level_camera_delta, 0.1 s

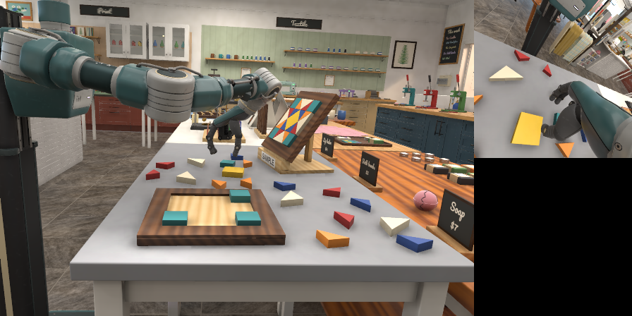R -28 197 968, -1 100 0, -93 -1 36, 53, tips 15 13 124, 23 81 126, 6 82 126, -10 40 66, -21 39 60. Base. Camera 261, 1 22 98, 100 -5 0

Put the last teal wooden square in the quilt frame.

R508509554501485499501t500500500i500500500m500501499r500501500l500500500 B500500500
